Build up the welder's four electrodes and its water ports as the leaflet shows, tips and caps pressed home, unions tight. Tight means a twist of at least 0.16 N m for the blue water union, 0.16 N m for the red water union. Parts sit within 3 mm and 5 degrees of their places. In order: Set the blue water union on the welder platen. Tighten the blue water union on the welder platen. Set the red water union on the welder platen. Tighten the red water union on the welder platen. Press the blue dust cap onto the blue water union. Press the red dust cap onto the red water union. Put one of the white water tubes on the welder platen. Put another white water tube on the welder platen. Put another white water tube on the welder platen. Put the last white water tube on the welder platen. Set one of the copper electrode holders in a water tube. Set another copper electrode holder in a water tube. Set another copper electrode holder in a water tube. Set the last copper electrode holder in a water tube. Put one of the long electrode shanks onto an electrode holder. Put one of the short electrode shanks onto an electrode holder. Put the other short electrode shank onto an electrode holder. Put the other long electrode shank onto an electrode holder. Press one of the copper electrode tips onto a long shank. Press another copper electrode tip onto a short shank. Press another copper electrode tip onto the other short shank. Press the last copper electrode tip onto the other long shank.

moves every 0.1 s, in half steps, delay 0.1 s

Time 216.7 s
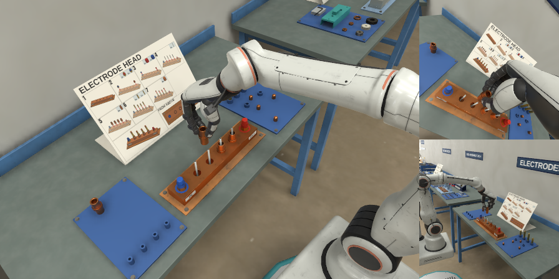C547 R489662408499600499424500565015t521547676i534583678m509583678r485561579l469560572e594587321

R503504502
hold
hold
hold
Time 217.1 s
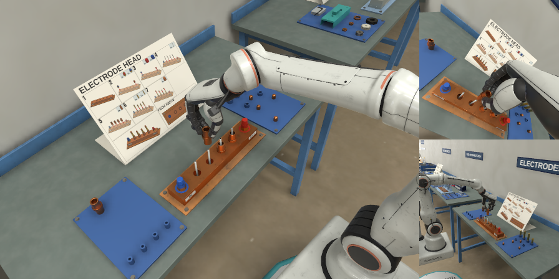C547 R491664409500600500425500566015t521547676i534583678m509583678r485561579l469560572e593587321

hold
R501498498
hold
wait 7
R502514501
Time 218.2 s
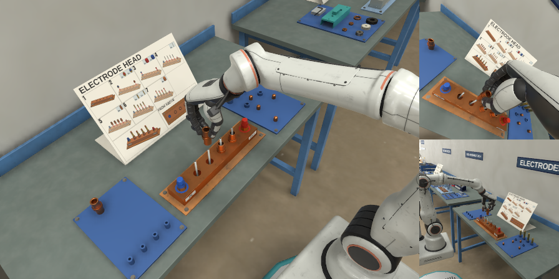C547 R490664409500600500425500566015t521547676i534583678m509583678r485561579l469560572e593587321

R501530503
R501536503
R502530501
R503526499m500495498
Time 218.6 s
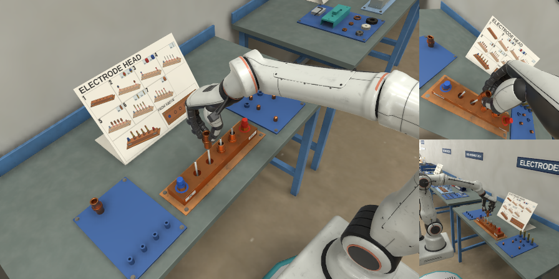C547 R490670409500600499425500566015t521547676i534583678m509583678r485561579l469560572e592587322

R501524498
R501528498
R500530500
R502534501
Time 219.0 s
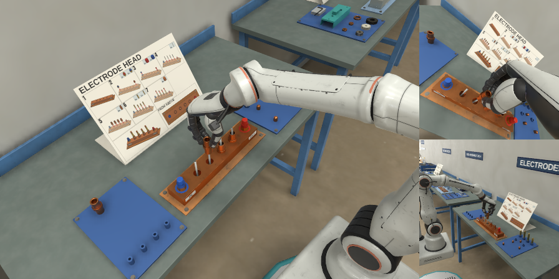C547 R490676409500600500425500566015t521547676i534583678m509583678r485561579l469560572e592587323

R502534501
R502530501
R501524498
R501514498
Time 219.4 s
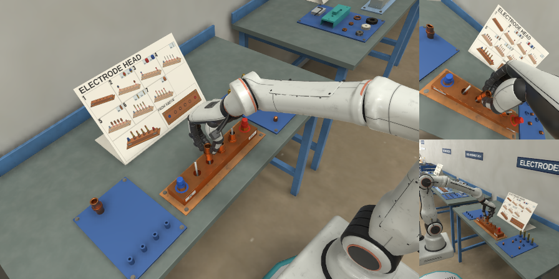C547 R490684409500600500424500566015t521547676i534583678m509583678r485561579l469560572e590586324

R503506499
R503502499
hold
hold
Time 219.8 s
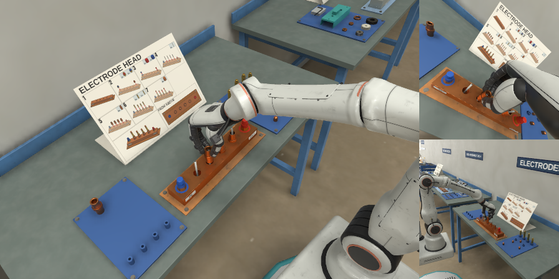C547 R490687409500600500425500566015t521547676i534583678m509583678r485561579l469560572e589586325

hold
hold
Rt503515495m500495498
hold
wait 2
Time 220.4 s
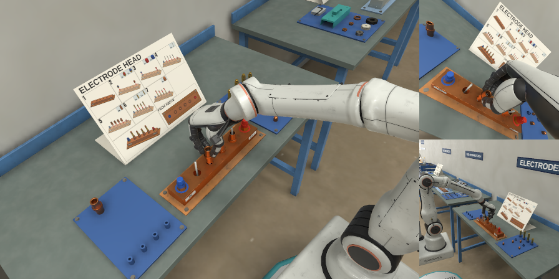C547 R490687409500600500425500566015t522547676i534583678m509583678r485561579l469560572e589586325

R502498501
R502502501
R502506501
R500508500
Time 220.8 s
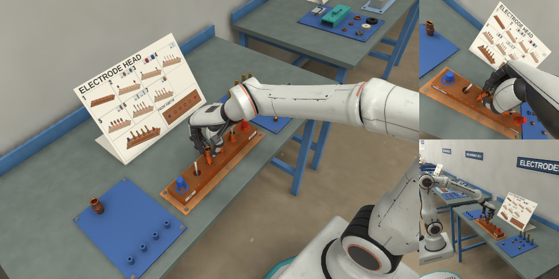C547 R490687409500600500425500566015t522547676i534583678m509583678r485561579l469560572e589586325

R500510500
R501512498
R503516499
R503516499
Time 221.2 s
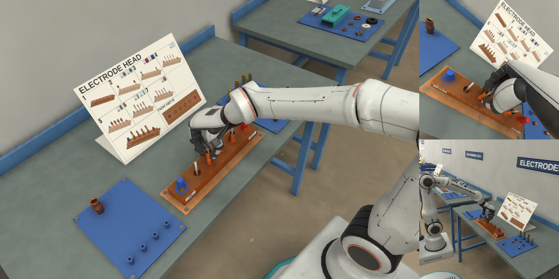C547 R490690409500600500425500566015t522547676i534583678m509583678r485561579l469560572e588586326

R503516499
R502510501
R500504500
hold
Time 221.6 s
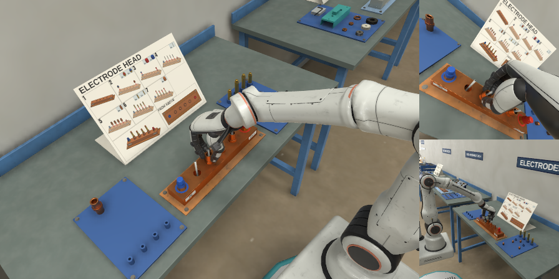C547 R490694410500600500424500566015t522547676i534583678m509583678r485561579l469560572e587586327

hold
R503498499
hold
hold
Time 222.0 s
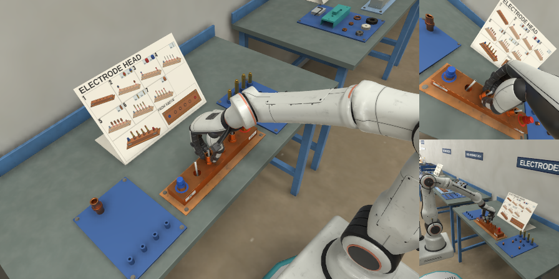C547 R490694409500600500425500566015t522547676i534583678m509583678r485561579l469560572e587586327

Rt501511497i498492498m500496499
R500500500500502500500t500504499i499497499m500499499
R500500500500504500500t500499500i500501500m500501500
R503500499500504500500t500499500i500501500m500501500
Rt500499500i500502500m500502500
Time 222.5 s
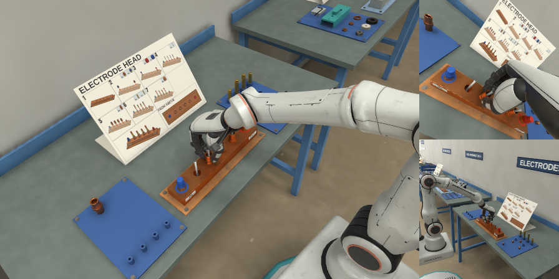C547 R490694409500600500425500567017t522546676i534584679m509584678r485561579l469560572e587586327

R500496500500502500500t500498500i500503500m500503500
R500476500t500495500i500508500m500508500r500499502l500499502
R501454498t500492500i500508500m500508500l500500504
R501440498t500494500r500497508l500498505
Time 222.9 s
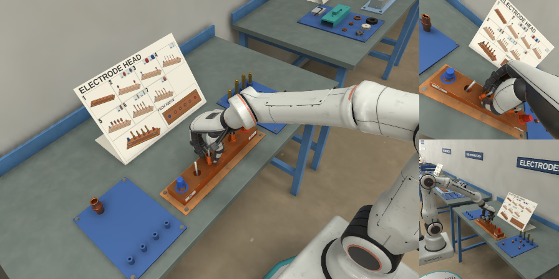C547 R490692409500600500427500568024t521543676i534588679m509588678r485561580l469559572e588586326

R491440495t500499500r500498505l502497508
R459452482t500502500i499500499r501496506
R427470466r501498505l501500504
R408484459l500500503
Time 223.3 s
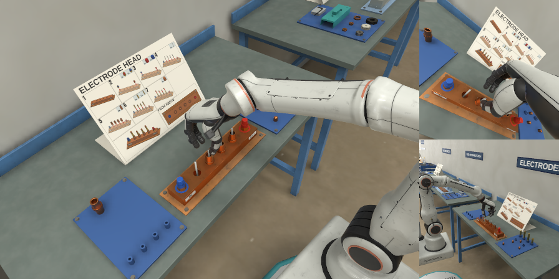C547 R487680408499600500427500568034t521538676i534593678m509593678r486557587l469556581e590586324

R404490457r500500503
R405494455499498502500r500500502
R403496456r500501502l501499501
R404498457
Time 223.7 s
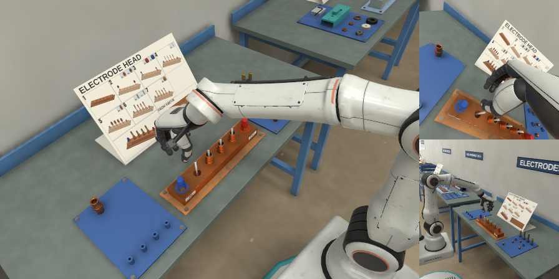C547 R466677398501600500427501568032t521539676i533593678m509593678r486556592l469556584e581586331

R404500457499498502500r499501502
R405500455
R407502457501498503500
R404504457
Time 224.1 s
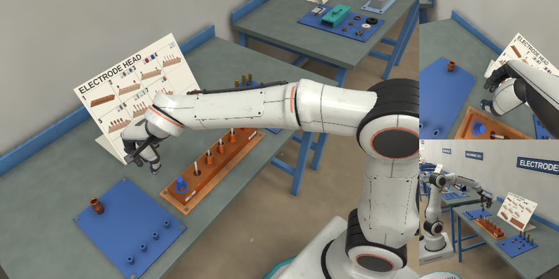C547 R445677389501600500426501567032t521539676i533593678m509593678r486557594l470555584e566589336

R404506457
R404508457498498503500
R407512457
R412520460501498503500
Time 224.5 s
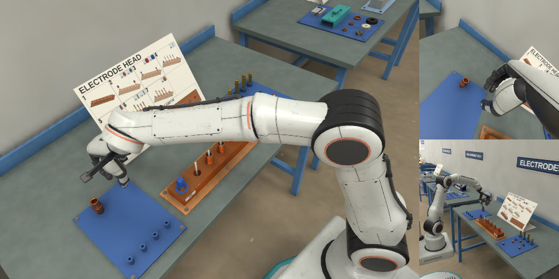C547 R423679379501600500425501567032t521539676i533593678m509593678r486557594l470555584e550594337

R421526465501498503500
R448532477
R477532491
R497518498
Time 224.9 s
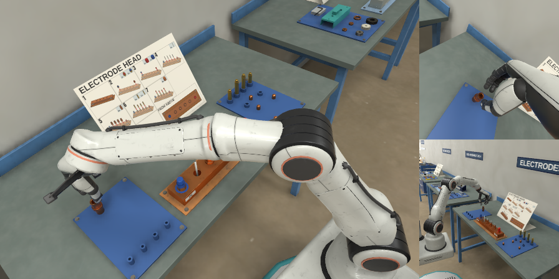C547 R406685372502600500425501566032t521539676i533593678m509593678r486557594l470555584e535603337

hold
hold
R502498501
hold
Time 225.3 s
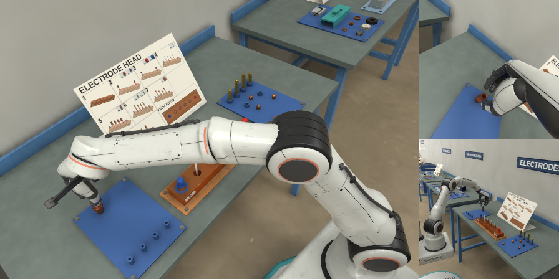C547 R406688371500600500425500566032t521539676i533593678m509593678r486557594l470555584e534603337

hold
hold
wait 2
R504510500
R506524501
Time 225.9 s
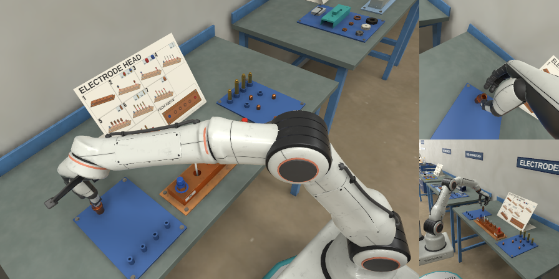C547 R405688371500600500425500566032t521539676i533593678m509593678r486557594l470555584e534603337

R506532501
R504528500
R503520499
R503512499
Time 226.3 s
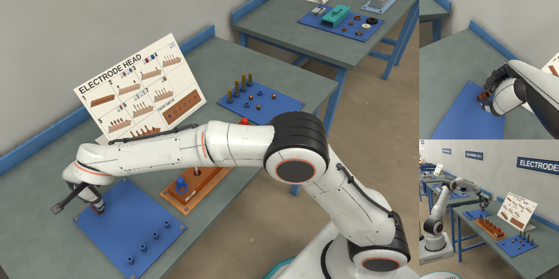C547 R406695372500600500425500566032t521539676i533593678m509593678r486557594l470555584e533604337

hold
hold
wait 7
R504496500t500504500i500496500m500495500
R504496500500502500500
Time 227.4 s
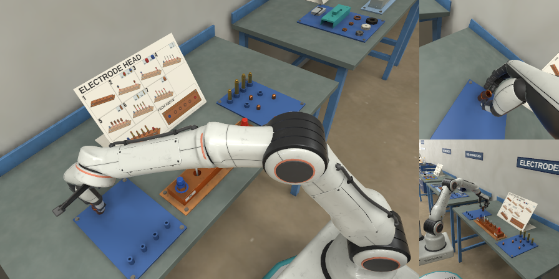C547 R406696371500600500425500566032t521540676i533593678m509593678r486557594l470555584e533604337

R504496500500504500500t500504500m500495500
R503498499t500504500i500496500m500495500
R502498501500502500500i500496500m500495500
R502498501500504500500t500503500i500496500m500495500
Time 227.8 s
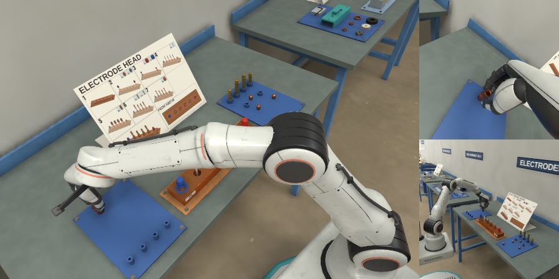C547 R406696372500600500426500567021t522545676i533588678m509586678r486557594l470555584e533604337

R503498499t500504500i500501500m500494500
R504498498500502500500t499500500i501500500m500499500
R503498499500504500500t500505498i500497499m500497498r500500499l500500499
R503494499t501510497i499494499m500495497r500500496l501500496
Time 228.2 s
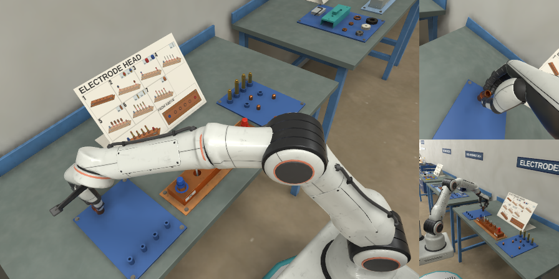C547 R406696372500600500428500569019t522546677i534587678m509584679r486557594l470555584e533604337

R503476499t500506498i499497499m500497498l501501496
R509450501t500507498i499497499m499496498r500500496l501501496
R522424506t500508498r500500496l501501496
R539412513t501510498i499496499m499495498r500501496
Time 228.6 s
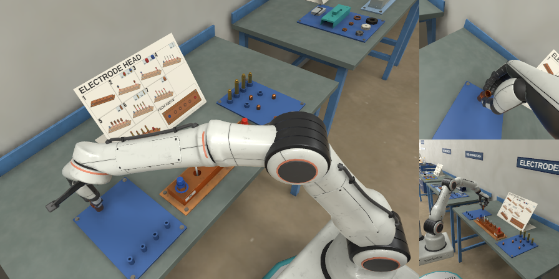C547 R407689372500600500428500570017t522547676i533586678m509583678r486557589l470556580e534603337

R557416519500498500500t501511497i499495498r500501496l501501497
R571428523t501512496i499494498m500494497r500501496l500501497
R582440527500498500500t501512496i499493498m500493497r500501496l500501497
R587448530t501512496r500501496l500501497
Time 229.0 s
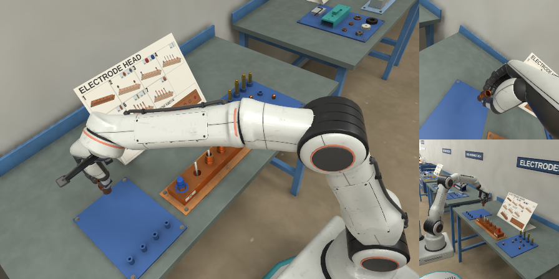C547 R420673376499600500428499569015t522548676i533586678m508583678r486557584l470558576e546596336

R592458531499498497500l500501497
R592466531499498497500i499493498r499502498l500501498
R593472532499498497500
R597476534499498497500
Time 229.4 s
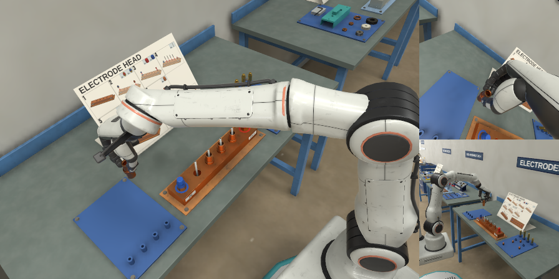C547 R439665383499600500427499568015t522548676i534585678m508583677r486559581l469559573e564589335

R598480532501498498500r500502499
R599484533501498498500
R598488535499498497500
R597494534499498497500
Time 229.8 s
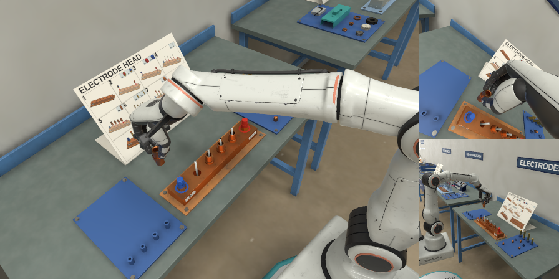C547 R460661390499600500425499566015t522548676i534585678m508583677r486561580l469559572e581586330

R595498533
R585502529
R562512522
R532520513
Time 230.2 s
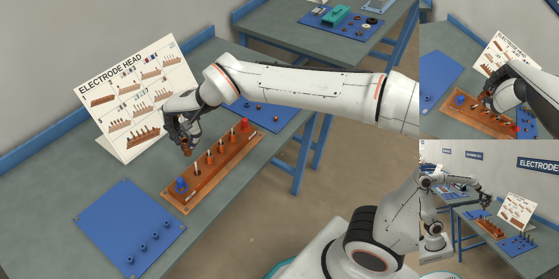C547 R478661397499600500425499566015t522548676i534585678m508583677r486561580l469559572e593587324

R511514505
R503504502
hold
hold
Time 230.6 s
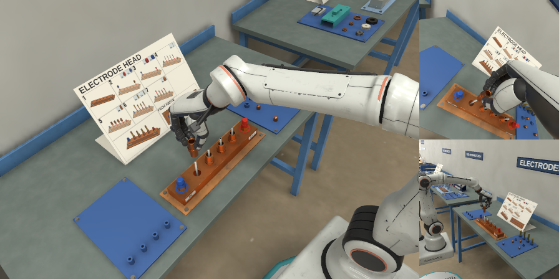C547 R481664398500600500425500566015t522548676i534585678m508583677r486561580l469559572e594587322

hold
hold
R501498498500498500500
hold
R502500501
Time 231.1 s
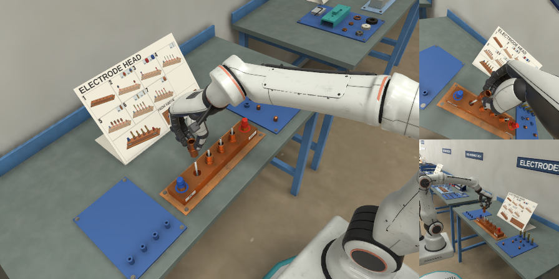C547 R481664398500600500424500565015t522548676i534585678m508583677r486561580l469559572e594587322

hold
hold
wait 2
Rt500512497i499493498
hold
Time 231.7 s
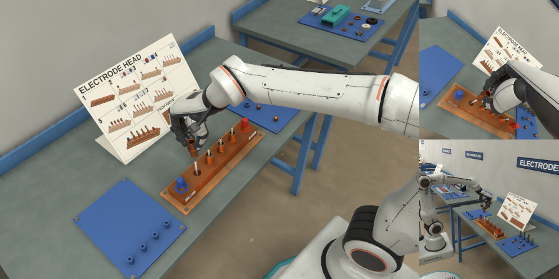C547 R481664398500600500424500565015t522548676i534585678m508583677r486561580l469559572e594587322

hold
hold
R503512502500500504500
R507528504500500507500
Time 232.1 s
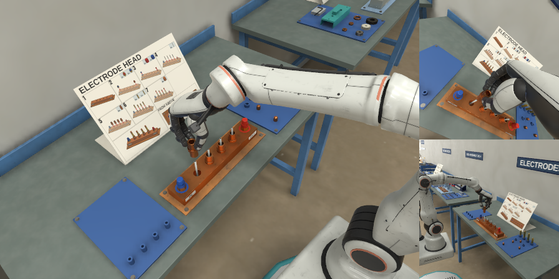C547 R481665398500600500424500565015t521548676i534585678m508583677r486561580l469559572e594587322

R505534503
R503530502
R502528501
R502524501
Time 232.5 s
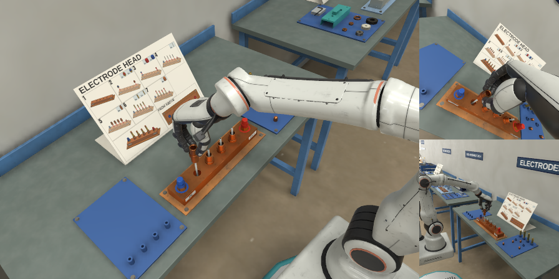C547 R481672398497600500424498565015t521548676i534585678m508583677r486561580l469559572e594587322

R503526499
R503530499
R503534499
R503534499
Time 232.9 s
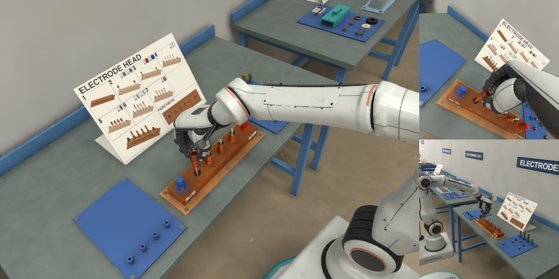C547 R481679398497600500424498565015t521548676i534585678m508583677r486561580l469559572e593587323

R502530501
R500524500
R501514498
R503506499
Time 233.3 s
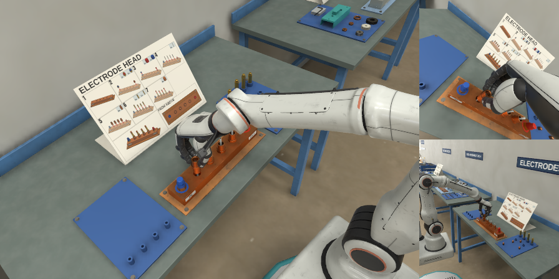C547 R481686398497600500424498565015t521548676i534585678m508583677r486561580l469559572e591586324

hold
R502500501
hold
R503498499499500502500t502513496i498493497m500494498
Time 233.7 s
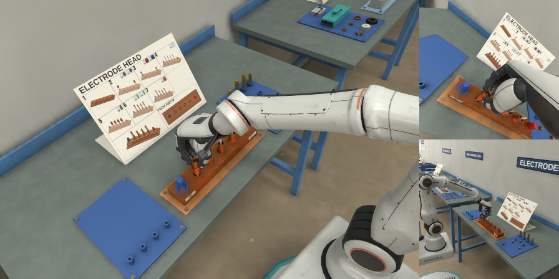C547 R481686398497600500424498565015t521548676i534585678m508583677r486561580l469559572e591586325

R503496499
hold
hold
hold
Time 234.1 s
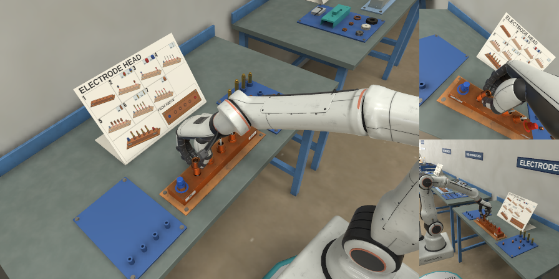C547 R481686398496600500424498565015t521548676i534585677m509583678r486561580l469559572e591586324

hold
R498500499503500495500
R498504499507500493500
R498506499
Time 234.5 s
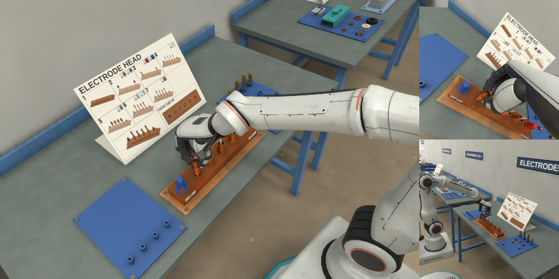C547 R481687398499600501424498565015t521548676i534585677m509583678r486561580l469559572e591586325

R501506498
R503506499
R503510499
R502514501
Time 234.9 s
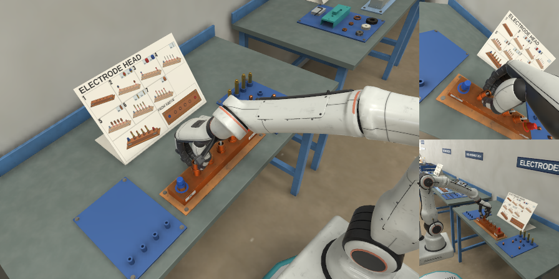C547 R481689398500600503424498565015t521548676i534585677m509583678r486561580l469559572e590586325

R500516500
R500514500
R503512499
R503510499
